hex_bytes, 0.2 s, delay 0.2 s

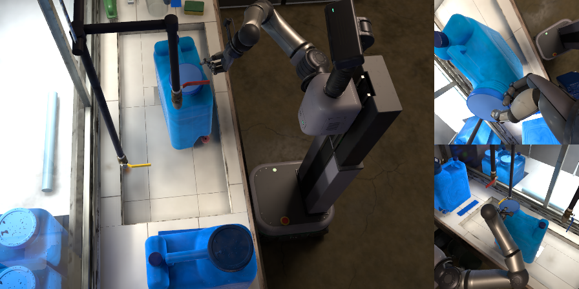R 6 1193 923, -93 27 -25, 26 96 7, 2, tips 11 11 104, 16 25 80, 5 26 68, -7 23 64. Camera 1566, 4 89 46, 100 -4 0

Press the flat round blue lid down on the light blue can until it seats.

8378218936C57BC7DEF7A8008008008007FF7E180080A7EC7F38067F2
